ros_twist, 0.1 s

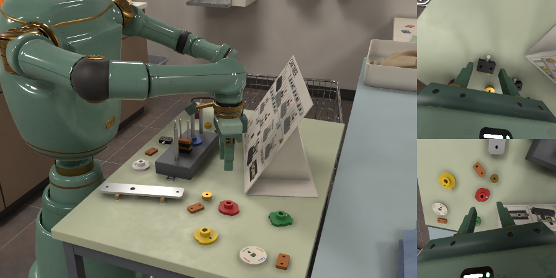R 583 -218 134, 0 0 -100, -43 90 0, 45. L 443 286 31, 0 0 -100, 60 -80 0, 57. Base. Camera 814 -1149 662, -26 86 -44, 96 29 0

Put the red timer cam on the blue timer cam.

right_twist: {linear: {x: 0.033, y: -0.037, z: -0.174}, angular: {x: -0.01, y: 0.00, z: -0.63}}
right_gripper: {position: 0.045}
left_twist: {linear: {x: 0.000, y: 0.000, z: 0.000}, angular: {x: 0.00, y: 0.00, z: 0.00}}
left_gripper: {position: 0.057}
cmd_vel: {linear: {x: 0.000, y: 0.000}, angular: {z: 0.00}}
